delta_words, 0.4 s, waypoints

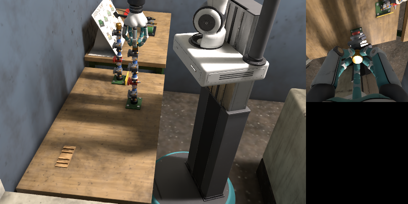R -50 577 1236, 0 100 0, 96 0 28, 28, tips 0 -23 147, 23 -5 147, 13 18 147, -13 17 146, -20 -7 147. Base. Camera 937, 3 60 80, 100 -6 0

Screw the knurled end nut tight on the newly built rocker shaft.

R right 0 ccw 49 open 13t500494500i505496499m504505500r497505500l494498500 B500500500
